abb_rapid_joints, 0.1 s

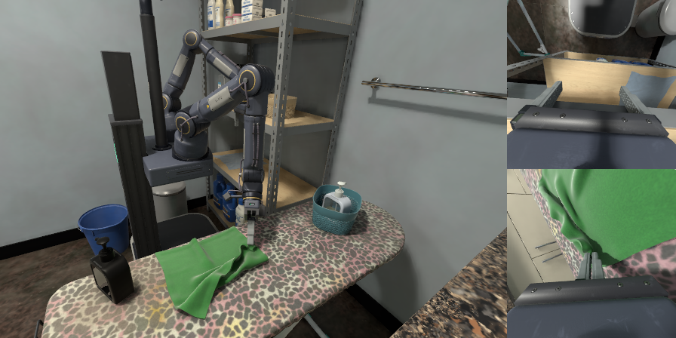R joints 59 42 -15 117 55 -42 -90, 88 -626 682, -38 -61 -70, 38 58 -72, 2. L joints -44 38 -3 99 -16 58 51, 375 -47 892, 0 0 -100, 0 100 0, 110. Torso joints 431. Camera -237 -1126 1197, 50 77 -41, 85 -53 4
T_ROB_R: MoveAbsJ [58.6,42.4,-14.8,117.1,55.1,-42.1,-90.1], vmax, fine, tool0;
T_ROB_R: g_MoveTo 2.5;
T_ROB_L: MoveAbsJ [-43.5,37.6,-2.7,99.3,-15.8,57.7,51.4], vmax, fine, tool0;
T_ROB_L: g_MoveTo 110.0;
Set_torso [431.2];

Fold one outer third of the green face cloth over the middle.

T_ROB_R: MoveAbsJ [58.4,43.0,-14.7,117.6,53.9,-43.2,-89.3], vmax, fine, tool0;
T_ROB_R: g_MoveTo 0.0;
